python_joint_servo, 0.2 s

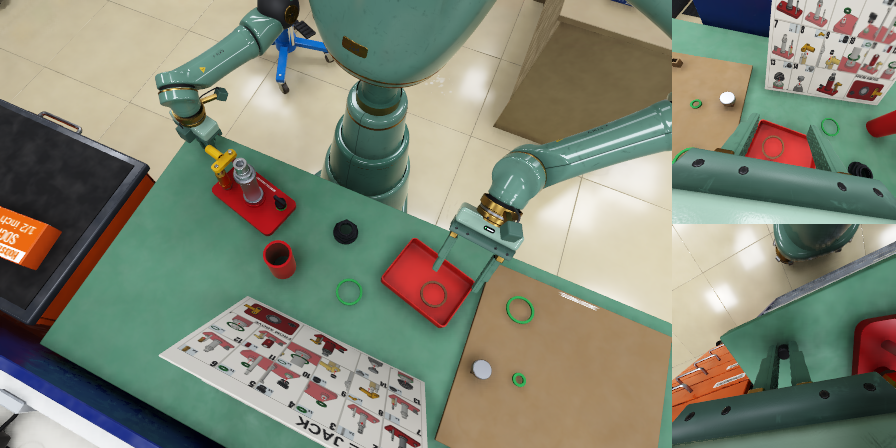R joints 13 -5 10 79 138 110 136, 405 -261 16, 0 0 -100, 0 100 0, 15. L joints 33 83 -79 121 6 -49 -70, 391 406 179, 74 7 -67, 9 -100 0, 67. Torso joints 548. Base. Camera 660 321 853, -30 -21 -93, -58 81 1
right.servo_j([0.226, -0.088, 0.177, 1.385, 2.402, 1.915, 2.369])
right.gripper.move(0.015)
left.servo_j([0.577, 1.442, -1.379, 2.111, 0.100, -0.854, -1.217])
left.gripper.move(0.067)
torso.move(0.548)
base.move(0.000, 0.000, 0.000)

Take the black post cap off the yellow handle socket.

right.servo_j([0.228, -0.092, 0.181, 1.375, 2.405, 1.901, 2.373])
right.gripper.move(0.009)
